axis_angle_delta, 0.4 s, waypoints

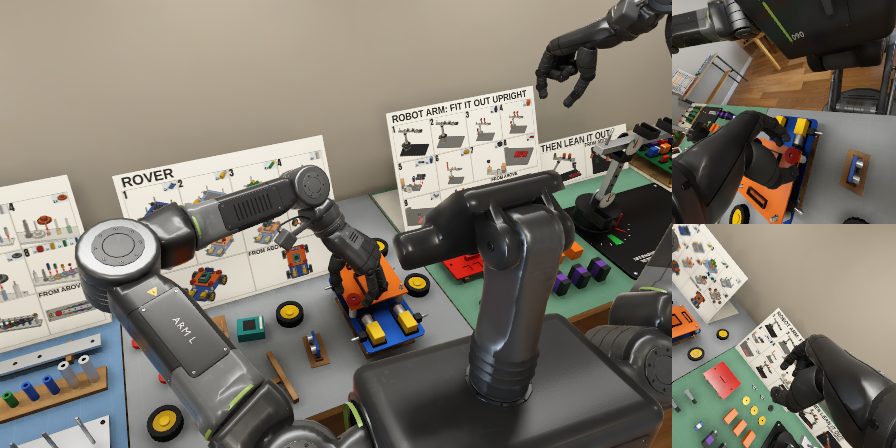R 461 -350 409, 0 0 -100, 91 42 0, 17, tips 15 24 124, 15 69 126, 6 44 74, -10 40 66, -21 40 59. L 381 43 114, 0 1 -100, 65 76 1, 38, tips 15 -20 125, 24 -73 126, 6 -74 126, -10 -40 66, -21 -39 60. Base. Camera -156 249 758, 73 -23 -64, -30 -95 0

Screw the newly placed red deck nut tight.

right position: -0.1 0.0 0.0; rotation: -0.83 -0.54 0.11 0.1; gripper: 1.8; thumb: 0.0 0.0 0.1; index: 0.0 -0.1 0.0; middle: 0.0 0.0 0.0; ring: 0.0 0.0 0.0; little: 0.0 0.0 0.1
left position: -0.1 -0.1 0.1; rotation: -0.01 -0.01 1.00 46.3; thumb: 0.0 0.0 0.0; index: 0.0 0.0 0.0; middle: 0.0 -0.1 0.0; ring: 0.0 -0.1 -0.1; little: 0.0 0.0 0.0
base: 0.0 0.0 0.0
